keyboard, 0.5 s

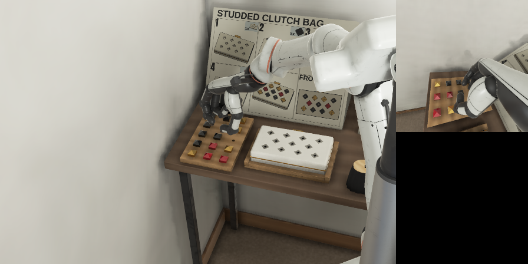R -31 984 1160, -23 94 -24, -63 4 78, 14, tips 24 41 155, 25 91 157, 9 62 105, -14 57 94, -31 55 85. Camera 1026, -6 65 76, 100 9 0

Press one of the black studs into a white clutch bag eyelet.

> f7 x4 thumb 0 1 0 index 0 -2 0 ring 1 0 -2 little 0 0 -1
